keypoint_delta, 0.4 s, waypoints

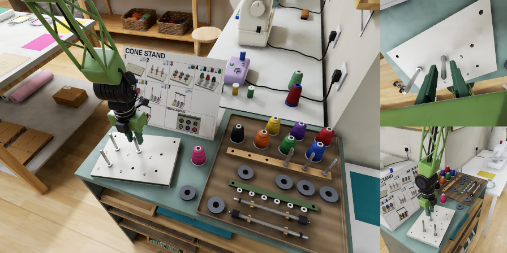R -224 604 503, 0 100 0, 94 0 -35, 28. Camera 683, -4 73 68, 100 6 0

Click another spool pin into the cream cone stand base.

R507444498496499501504499498
